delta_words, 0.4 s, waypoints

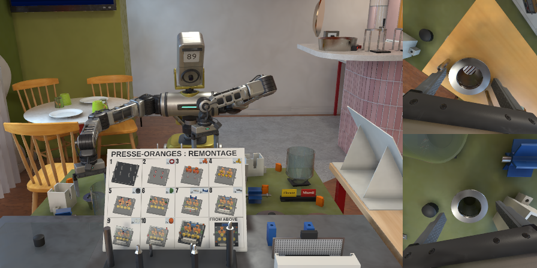R -456 681 1354, 0 100 0, -88 0 -47, 106. L 6 589 1546, 1 100 -1, -88 0 -47, 96. Base. Camera 762, -1 31 95, 100 2 0

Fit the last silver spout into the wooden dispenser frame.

R right 1 down 23 L left 1 up 44 near 1 tipaway 0 open 1 B500500500
